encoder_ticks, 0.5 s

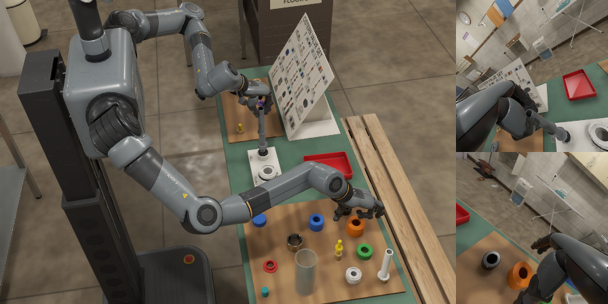R joints 32 34 -34 73 26 -53 33, 696 -268 78, 0 0 -100, 100 -1 0, 96, tips 17 -13 122, 29 106 124, 6 107 124, -13 40 67. L joints 54 52 -76 132 26 -103 111, 482 93 217, 4 4 -100, -91 -41 -6, 11, tips 17 -32 123, 25 -60 125, 6 -60 125, -14 -42 56. Torso joints 778. Base. Camera 283 -1166 1310, 4 71 -70, 99 -14 -8
2408,2439,1661,2883,2349,1447,2424,96,17,-13,122,29,106,124,6,107,124,-13,40,67,2662,2643,1186,3550,2346,876,3311,11,17,-32,123,25,-60,125,6,-60,125,-14,-42,56,778,0,0,2048

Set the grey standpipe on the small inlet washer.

2408,2439,1661,2883,2350,1447,2424,96,17,-13,122,29,106,124,6,107,124,-13,40,67,2654,2635,1170,3537,2324,884,3316,0,23,-70,105,23,-40,116,6,-40,113,-13,-42,56,778,0,0,2048
